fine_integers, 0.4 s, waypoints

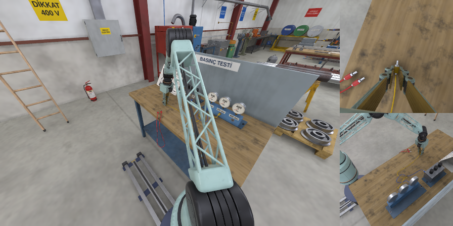R 873 -481 25, 12 3 -99, 20 -98 0, 15. Base. Camera 45 155 716, 60 -50 -62, -65 -76 0
87301,-48100,2492,-31041,-3166,-1887,1536,0,0,0

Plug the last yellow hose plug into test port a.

87059,-48140,6250,-31087,-2829,-1891,803,-2,-2,-1
